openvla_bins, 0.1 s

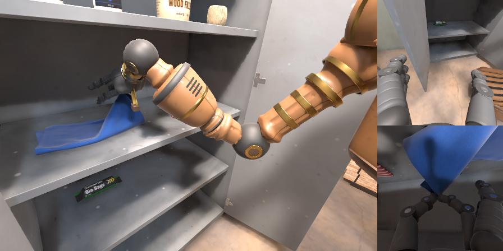R -221 -114 593, -50 15 85, -83 21 -52, 0, tips 0 -14 145, 23 77 145, 0 2 141, -23 87 141. L -8 479 13, -41 -3 91, 91 -13 40, 126, tips 0 76 145, 23 -74 147, 0 -74 147, -23 -74 147. Camera 1074, 7 -89 -46

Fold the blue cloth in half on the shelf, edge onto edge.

128 129 129 127 127 127 0 128 128 128 128 128 128 128 128 128 128 128 128 128 128 128 128 128 128 255 128 128 128 128 128 128 128 128 128 128 128 128
